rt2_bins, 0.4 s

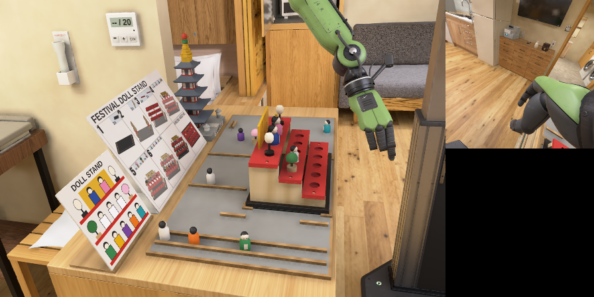R 339 -278 172, -9 32 -94, 98 17 -3, 20, tips 15 22 125, 15 72 126, 7 44 74, -10 40 66. Base. Camera 1188 -405 592, -86 -26 -45, -26 96 -7

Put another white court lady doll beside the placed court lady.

0 128 128 128 128 128 128 201 128 128 128 128 128 128 128 128 128 128 128 128 221 128 128
